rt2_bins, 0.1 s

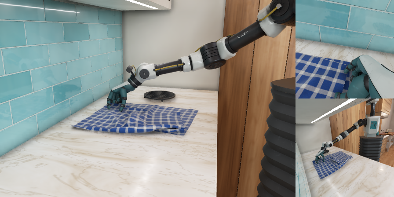R 415 -716 16, 38 25 -89, 53 -85 -1, 34, tips 15 13 125, 15 81 126, 6 43 74, -10 40 66, -21 39 59. Camera 825 321 376, -47 -84 -27, -87 49 0

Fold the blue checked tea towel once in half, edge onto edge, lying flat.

0 128 128 128 128 128 128 165 128 128 128 128 128 128 128 128 128 128 128 128 128 128 128
